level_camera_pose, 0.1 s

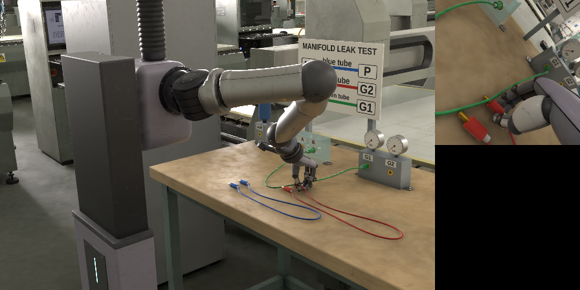R 226 556 1417, -1 100 2, 85 0 53, 8, tips 12 28 104, 20 50 105, 6 48 105, -8 34 52. Base. Camera 569, -1 29 96, 100 4 0
R556639604499600502585500553008t500500500i500500500m500500500r500500500 B500500500

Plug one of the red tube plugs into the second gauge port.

R559637600499600502585500553000t501512496i499494498m499493497r500500499
